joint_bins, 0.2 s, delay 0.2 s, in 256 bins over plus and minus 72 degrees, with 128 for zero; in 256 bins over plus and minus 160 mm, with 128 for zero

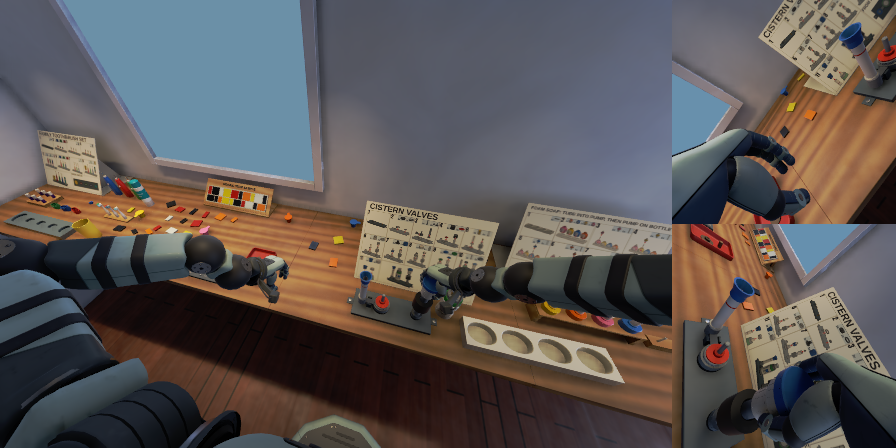R joints 128 21 17 110 0 7 -47, 518 -142 180, 0 0 -100, 82 57 0, 30, tips 13 18 104, 17 61 105, 3 60 105, -11 58 103. L joints 128 71 40 135 49 30 -43, 419 274 193, 0 0 -100, -100 8 0, 28, tips 13 -19 105, 20 -59 105, 5 -60 105, -8 -34 55. Torso joints 836. Base. Head 16 44. Camera 133 22 754, 69 20 -70, 28 -96 0

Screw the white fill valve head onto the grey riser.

126 113 137 125 160 125 182 47 128 128 128 128 128 128 128 128 128 128 128 128 128 128 128 128 128 128 128 87 128 128 128 128 128 128 128 128 128 128 128 128 128 128 128 128 128 128
